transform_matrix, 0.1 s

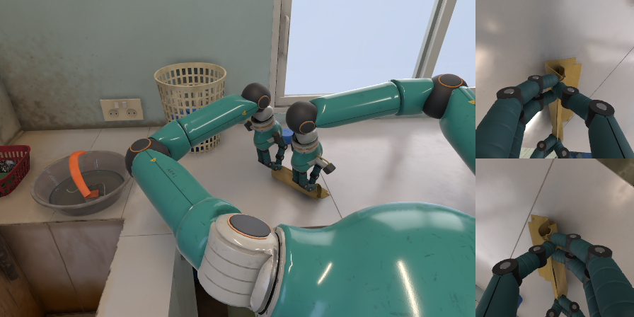R 457 20 925, 23 -25 -94, -53 78 -33, 0, tips 0 -7 145, 12 4 146, -12 3 147. L 553 93 926, 15 -30 -94, 55 -76 34, 0, tips 0 6 146, 12 -5 147, -12 -3 147. Camera -231 260 1467, 83 -6 -55, -7 -100 0
right matrix: -0.813 -0.535 0.229 0.457 -0.580 0.777 -0.245 0.020 -0.047 -0.333 -0.942 0.925; gripper: 0.000; thumb: 0.000 -0.007 0.145; index: 0.012 0.004 0.146; middle: -0.012 0.003 0.147
left matrix: 0.819 0.553 0.154 0.553 0.572 -0.762 -0.303 0.093 -0.050 0.337 -0.940 0.926; gripper: 0.000; thumb: 0.000 0.006 0.146; index: 0.012 -0.005 0.147; middle: -0.012 -0.003 0.147

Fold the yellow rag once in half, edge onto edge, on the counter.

right matrix: -0.811 -0.516 0.275 0.443 -0.583 0.751 -0.311 0.039 -0.046 -0.412 -0.910 0.907; thumb: 0.000 0.008 0.138; index: 0.012 -0.008 0.141; middle: -0.012 -0.009 0.141
left matrix: 0.821 0.534 0.200 0.539 0.568 -0.736 -0.368 0.113 -0.050 0.416 -0.908 0.907; thumb: 0.000 -0.010 0.137; index: 0.012 0.008 0.141; middle: -0.012 0.009 0.141
